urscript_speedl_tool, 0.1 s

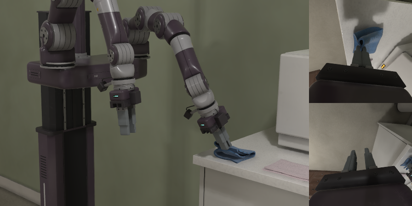R -74 388 1455, 10 99 -9, 46 3 88, 26. L 237 474 1597, 45 89 8, 67 -40 62, 5. Camera 1434, 0 21 98, 100 -1 0

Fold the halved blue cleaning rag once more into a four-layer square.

speedl(in_tool([-0.001, 0.001, 0.000, 0.00, 0.00, 0.00]), a=5) # right
rq_move(183) # right
speedl(in_tool([0.008, -0.057, 0.039, -0.23, -0.03, 0.03]), a=5) # left
rq_move(255) # left
